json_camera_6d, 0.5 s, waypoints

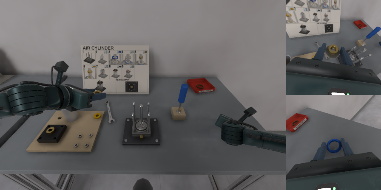R 414 125 577, 58 0 81, 74 42 -53, 47. L -173 -5 472, 40 -8 91, 89 28 -36, 47. Base. Head 0 38. Camera 495, 0 -79 -62
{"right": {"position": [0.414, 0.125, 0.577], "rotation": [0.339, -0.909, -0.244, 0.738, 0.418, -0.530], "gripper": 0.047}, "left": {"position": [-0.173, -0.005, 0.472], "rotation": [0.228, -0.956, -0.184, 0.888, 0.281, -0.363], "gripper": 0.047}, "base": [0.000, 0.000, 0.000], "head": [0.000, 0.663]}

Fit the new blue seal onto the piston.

{"right": {"position": [0.252, 0.042, 0.505], "rotation": [0.067, -0.988, -0.141, 0.990, 0.083, -0.112], "gripper": 0.037}, "left": {"position": [-0.173, -0.005, 0.471], "rotation": [0.228, -0.956, -0.184, 0.888, 0.281, -0.363], "gripper": 0.037}, "base": [0.000, 0.000, 0.000], "head": [0.002, 0.661]}
